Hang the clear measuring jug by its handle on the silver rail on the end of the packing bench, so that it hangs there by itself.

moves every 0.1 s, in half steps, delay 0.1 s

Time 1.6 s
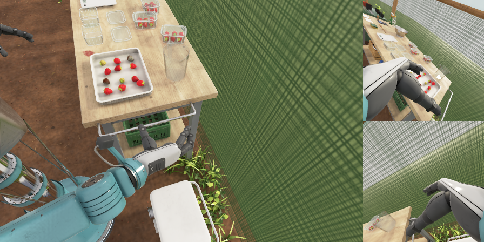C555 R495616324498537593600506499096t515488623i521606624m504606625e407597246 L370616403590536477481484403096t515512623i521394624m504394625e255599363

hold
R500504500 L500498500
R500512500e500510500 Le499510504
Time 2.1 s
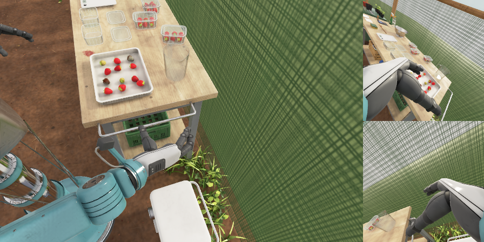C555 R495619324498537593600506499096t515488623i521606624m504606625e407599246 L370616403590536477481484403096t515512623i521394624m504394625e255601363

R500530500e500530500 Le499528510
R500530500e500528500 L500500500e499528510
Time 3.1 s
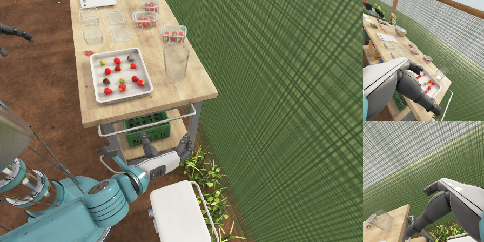C555 R495625324498537593600506499096t515488623i521606624m504606625e406606246 L370616403590536477481484403096t515512623i521394624m504394625e255607365

R500526500e501526498 L500528500e512542479
R500540500e500536500 L500542500e514558473
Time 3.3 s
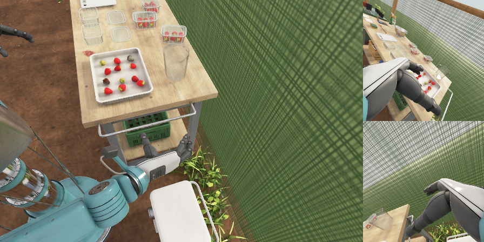C555 R495626324498537593600506499096t515488623i521606624m504606625e407608246 L370618403590536477481484403096t515512623i521394624m504394625e256611363

R500550500e499542502 L502552501e529572450
R500554500e499544504 L501556502e535576441
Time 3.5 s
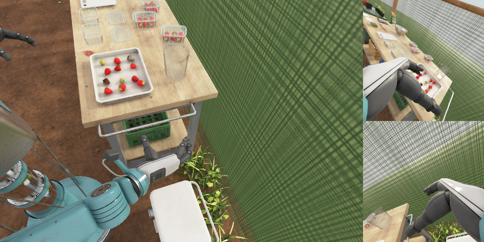C555 R495633324498537593600506499096t515488623i521606624m504606625e406612247 L370624403590536477481484403096t515512623i521394624m504394625e258618359

R500552500e499544504 L501554502498500499500e525564461
R500546500e499542504 L499550502498500501500e510550486
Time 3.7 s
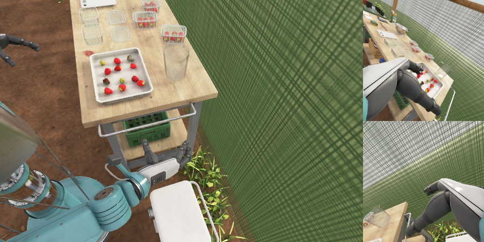C555 R495638324498537593600506499096t515488623i521606624m504606625e406617247 L370630403590536476481484403096t515512623i521394624m504394625e261625354

R499544502e499540504 L499550502e504544499
R500542500e499540504 L501548502e501542502
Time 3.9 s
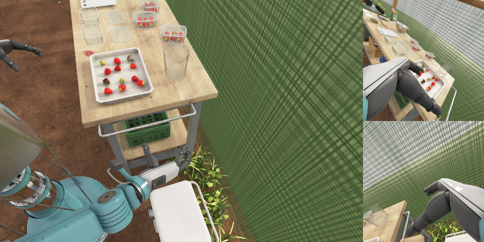C555 R495642324498537593600507499096t515488623i521606624m504606625e406621247 L370634403590536476481483403096t515512623i521394624m504394625e261630354

R500542500e499540504 L501548502498500501500e501542502
R500542500e499540504 L501548502e501542502
